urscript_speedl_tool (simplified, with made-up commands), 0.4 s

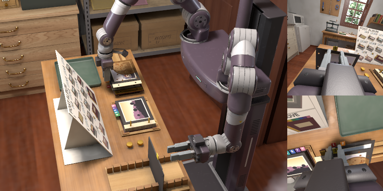R -154 1191 1606, -1 100 5, -27 -5 96, 18. L 119 1111 1048, -97 1 -26, -26 -1 97, 28. Base. Camera 2129, 1 63 78, 100 -2 0

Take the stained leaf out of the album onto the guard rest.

right: speedl(in_tool([-0.001, 0.132, 0.008, -0.04, -0.01, 0.01]), a=5)
right: rq_move(255)
left: speedl(in_tool([0.000, 0.001, 0.000, 0.00, 0.00, 0.00]), a=5)
left: rq_move(179)
set_base([0.000, 0.000, 0.000])
